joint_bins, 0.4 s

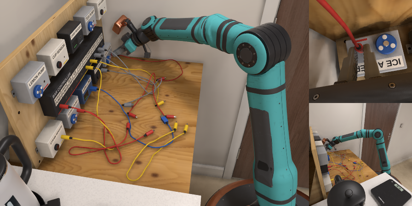R joints 66 17 94 57 42 -80, 527 -748 58, 74 -29 -61, 36 93 0, 12. Camera 555 428 738, -13 -75 -65, -98 18 -1

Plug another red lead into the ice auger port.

127 129 127 128 127 129 1
